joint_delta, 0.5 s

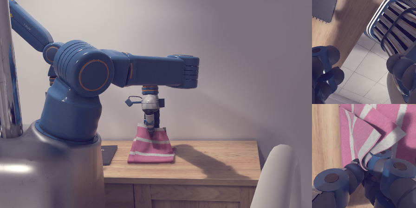R joints 44 85 76 79 -93 98 32, 525 -228 113, -19 -1 -98, 98 7 -19, 0, tips 0 -6 116, 17 9 120, -18 8 119. L joints 1 41 32 129 118 -44 -62, 334 19 182, 0 0 -100, -82 -57 0, 50, tips 0 37 116, 15 -36 118, -15 -35 118. Torso joints 252. Camera -969 -538 496, 96 19 -19, 18 -98 -5

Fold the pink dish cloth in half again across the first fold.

R348552438179530526341500t500512492i498491495m502491495 L500500500500500500500499t500500500i500500500m500500500
